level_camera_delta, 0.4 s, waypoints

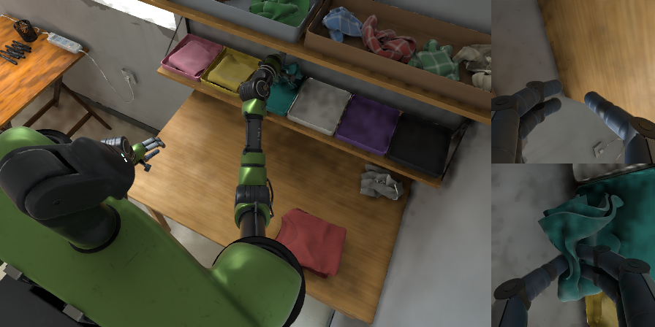R 139 809 876, 36 61 70, -30 79 -54, 5, tips 0 -12 145, 12 11 145, -12 10 145. L -331 1045 676, 53 57 63, -53 80 -28, 24, tips 0 21 145, 12 -20 146, -12 -20 147. Base. Camera 2017, 1 86 50, 100 -1 0

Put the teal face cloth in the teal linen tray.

R484529469486500507495t500518491i500488495m500487495 L500500500500500500501t500500501i500500500m500500500 B500500500
